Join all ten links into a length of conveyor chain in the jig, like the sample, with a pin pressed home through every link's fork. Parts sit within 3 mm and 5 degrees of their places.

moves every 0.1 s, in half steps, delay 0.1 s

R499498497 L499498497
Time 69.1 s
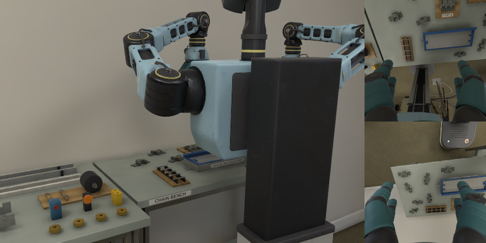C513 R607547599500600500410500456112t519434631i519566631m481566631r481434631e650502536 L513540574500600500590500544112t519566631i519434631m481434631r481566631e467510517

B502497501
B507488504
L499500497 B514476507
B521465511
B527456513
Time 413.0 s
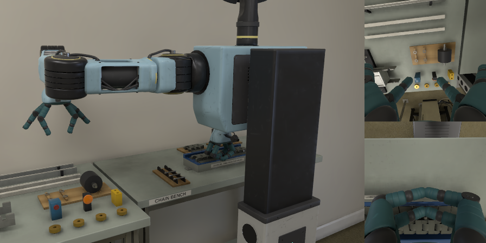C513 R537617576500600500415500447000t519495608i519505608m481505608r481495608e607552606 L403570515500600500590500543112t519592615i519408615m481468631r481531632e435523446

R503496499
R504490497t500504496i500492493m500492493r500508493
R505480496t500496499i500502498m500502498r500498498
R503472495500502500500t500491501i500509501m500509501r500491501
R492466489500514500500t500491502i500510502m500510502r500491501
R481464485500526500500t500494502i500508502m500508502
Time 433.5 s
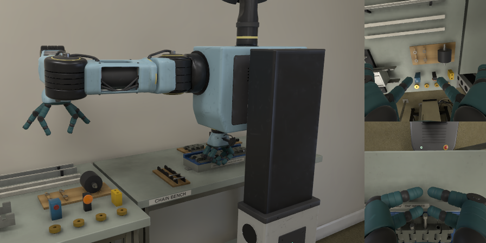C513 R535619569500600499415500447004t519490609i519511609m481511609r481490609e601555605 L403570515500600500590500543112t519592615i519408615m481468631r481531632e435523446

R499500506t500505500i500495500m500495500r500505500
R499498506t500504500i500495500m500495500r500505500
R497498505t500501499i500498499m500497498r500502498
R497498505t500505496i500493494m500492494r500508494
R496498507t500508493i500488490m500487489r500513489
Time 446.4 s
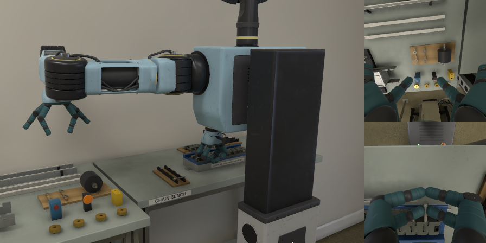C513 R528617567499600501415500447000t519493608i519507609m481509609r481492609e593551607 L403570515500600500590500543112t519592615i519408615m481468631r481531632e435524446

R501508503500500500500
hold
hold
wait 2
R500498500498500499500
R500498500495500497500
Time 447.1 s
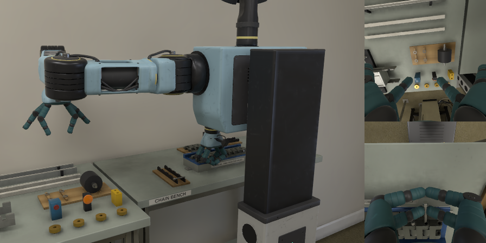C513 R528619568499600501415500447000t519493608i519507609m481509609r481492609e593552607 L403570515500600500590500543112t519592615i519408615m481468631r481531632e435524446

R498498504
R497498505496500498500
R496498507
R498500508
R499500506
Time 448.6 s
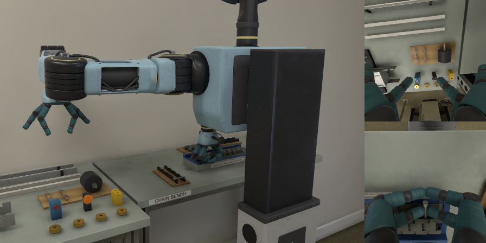C513 R525618572501600498415500447000t519493608i519507609m481509609r481492609e592551607 L403570515500600500590500543112t519592615i519408615m481468631r481531632e435524446

hold
Rt500499500i500500499m500498498
Rt500497500i500503499m500501499r500499499
Rt500494501i500506500m500504500r500496500
Rt500494501i500506501m500505500r500495500
Ri500505501r500495501
hold
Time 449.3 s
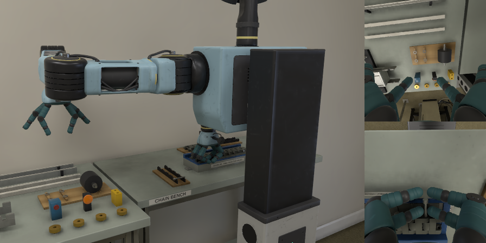C513 R525618572501600498415500447005t519489609i519510608m481511609r481490609e592551607 L403570515500600500590500543112t519592615i519408615m481468631r481531632e435524446

Rt500499500
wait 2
R505498496
R508498490
R511498483
R516500479502500501500
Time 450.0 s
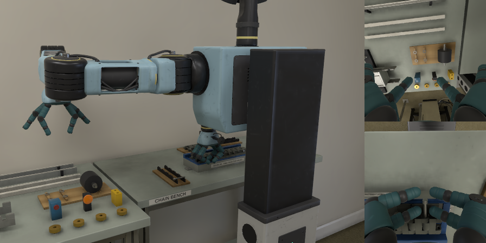C513 R525618571501600498415500447012t519486609i519514609m481514609r481486609e592551607 L403570515500600500590500543112t519592615i519408615m481468631r481531632e435524446

R518500476
R519500474502502501500
R517498477
R512498482
hold
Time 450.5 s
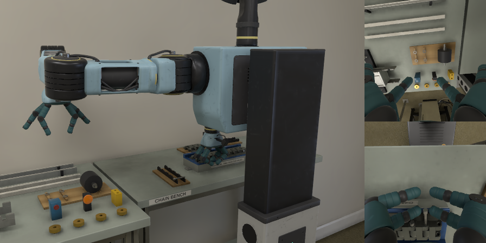C513 R529618566500600499415500448012t519486609i519514609m481514609r481486609e593553607 L403570515500600500590500543112t519592615i519408615m481468631r481531632e435524446

R505500496
hold
hold
R503500499t500505500i500495500m500495500r500505500
R502504501
Rt500505500i500495500m500495500r500505500
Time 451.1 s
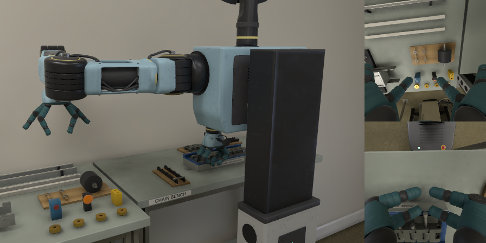C513 R529618565500600499415500448008t519488609i519512609m481512609r481487609e593553607 L403570515500600500590500543112t519592615i519408615m481468631r481531632e435524446

R501506503t500505500i500495500m500495500r500505500
R501504503t500505500i500495500m500495500r500505500
R500504504t500502500i500497500m500497500r500503500
R500500504t500503498i500496497m500496497r500505497
R498498504t500506495i500490493m500491493r500510493
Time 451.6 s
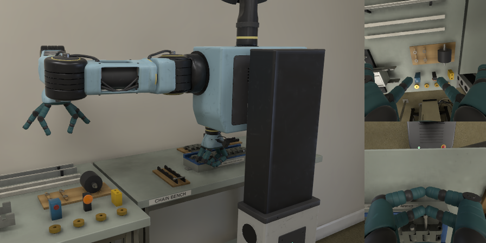C513 R529619566500600499415500448000t519494610i519507610m481507610r481493610e593553606 L403570515500600500590500543112t519592615i519408615m481468631r481531632e435524446

R498496504t500510492i500486488m500486488r500514488
R499496506t500509492i500486488m500486488r500514488
R498496508i500486488
R498496508t500509493
R497496510
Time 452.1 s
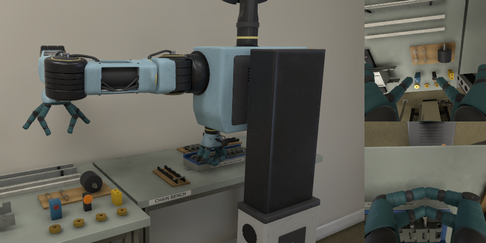C513 R528619567500600499415500448000t519495608i519505608m481505608r481495608e593553607 L403570515500600500590500543112t519592615i519408615m481468631r481531632e435524446

R494496511
R494498511
R494500511
R496500511
R495500513
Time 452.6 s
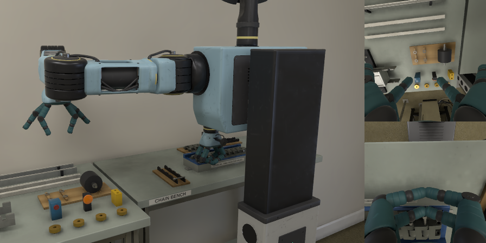C513 R527618568500600499415500448000t519495608i519505608m481505608r481495608e592552607 L403570515500600500590500543112t519592615i519408615m481468631r481531632e435524446

R494498515
R493500517
R492500519
R492500519
R490500522
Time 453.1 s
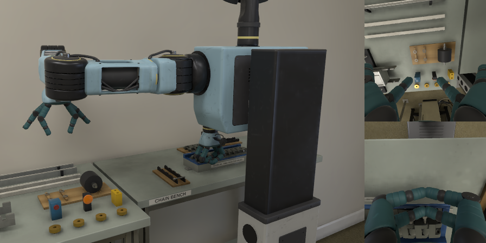C513 R527618569500600499415500447000t519495608i519505608m481505608r481495608e592552607 L404569514500600500590500543112t519592615i519408615m481468631r481531632e435524446

R489500524
R500502504
hold
hold
hold
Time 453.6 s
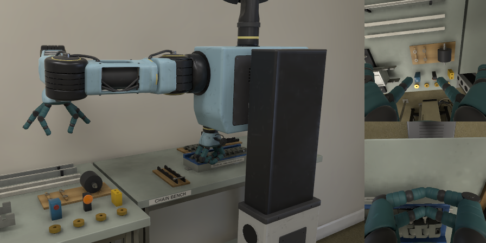C513 R527619569500600500415500448000t519495608i519505608m481505608r481495608e592552607 L404570515500600500590500543112t519592615i519408615m481468631r481531632e435524446

hold
hold
R505498498500500500500
R509498491
R515496481
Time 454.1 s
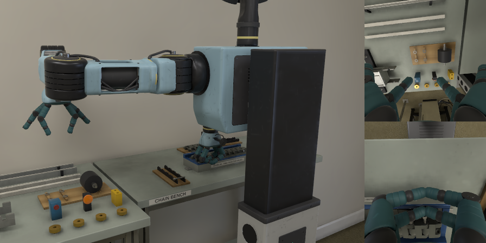C513 R527618569500600500415500448000t519495608i519505608m481505608r481495608e592552607 L403570515500600500590500543112t519592615i519408615m481468631r481531632e435524446

R518492476
R516492479
hold
hold
R503500499
